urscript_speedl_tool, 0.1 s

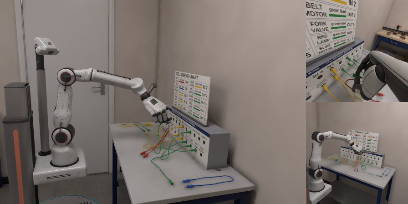R 94 400 1325, 36 90 24, 58 -1 -82, 0, tips 22 53 154, 26 78 157, 9 64 89, -15 61 79, -32 60 72. Base. Camera 573, 1 20 98, 100 -4 0

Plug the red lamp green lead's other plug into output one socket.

speedl(in_tool([0.035, 0.056, 0.040, -0.16, 0.39, 0.41]), a=5)
rq_move(254)
set_thumb([0.000, 0.000, 0.000])
set_index([0.000, 0.000, 0.000])
set_middle([0.000, 0.000, 0.000])
set_ring([0.000, 0.000, 0.000])
set_little([0.000, 0.000, 0.000])
set_base([0.000, 0.000, 0.00])
